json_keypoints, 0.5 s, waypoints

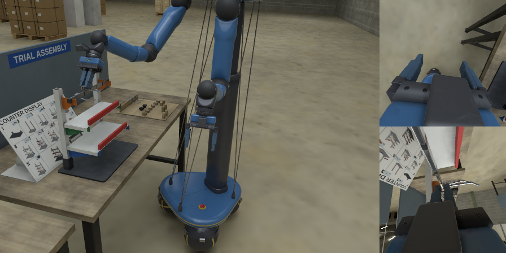R 705 83 1123, 44 42 -79, -69 72 0, 12. L 379 513 962, 24 25 -94, 77 -64 3, 94. Base. Camera 963 1387 1537, -47 -77 -42, -86 50 4
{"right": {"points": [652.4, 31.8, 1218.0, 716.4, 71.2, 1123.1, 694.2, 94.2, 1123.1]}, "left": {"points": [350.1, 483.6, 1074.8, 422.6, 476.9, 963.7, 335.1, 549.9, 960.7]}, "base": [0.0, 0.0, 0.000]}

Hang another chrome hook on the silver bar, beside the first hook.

{"right": {"points": [655.9, 28.3, 1204.0, 715.8, 72.1, 1109.3, 701.9, 86.5, 1109.3]}, "left": {"points": [349.8, 483.2, 1076.0, 422.4, 476.5, 965.0, 334.9, 549.5, 961.9]}, "base": [-0.2, 0.2, 0.001]}
